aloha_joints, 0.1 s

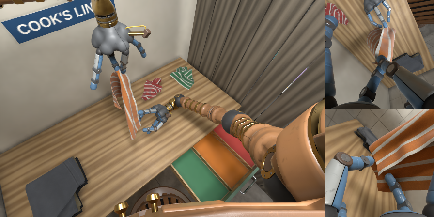R joints 40 40 -94 52 136 -83 -30, 556 -14 1017, -35 93 -10, 94 35 0, 42, tips 0 -31 179, 146 0 158, 0 30 179, -145 0 158. L joints 29 106 -89 109 105 -85 112, 595 14 1440, 0 0 -100, -85 -53 0, 0, tips 0 4 181, 116 0 177, -14 -3 179, -126 0 173. Torso joints 646. Base. Head -15 57. Camera 106 -19 1877, 52 -14 -84, -26 -97 0
[0.510, 1.854, -1.560, 1.910, 1.841, -1.486, 1.949, 0.00, 0.000, 0.004, 0.181, 0.116, 0.000, 0.177, -0.014, -0.003, 0.179, -0.126, 0.000, 0.173, 0.703, 0.703, -1.639, 0.910, 2.366, -1.442, -0.526, 0.21, 0.000, -0.031, 0.179, 0.146, 0.000, 0.158, 0.000, 0.030, 0.179, -0.145, 0.000, 0.158, 0.646, 0.000, 0.000, 0.000, -0.261, 0.995]

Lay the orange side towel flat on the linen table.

[0.509, 1.853, -1.560, 1.909, 1.841, -1.486, 1.949, 0.00, 0.000, -0.008, 0.175, 0.116, 0.000, 0.177, 0.000, 0.010, 0.172, -0.129, 0.000, 0.171, 0.702, 0.689, -1.637, 0.931, 2.352, -1.417, -0.515, 0.22, 0.000, -0.031, 0.179, 0.146, 0.000, 0.158, 0.000, 0.031, 0.179, -0.146, 0.000, 0.157, 0.646, 0.000, 0.000, 0.000, -0.262, 0.995]
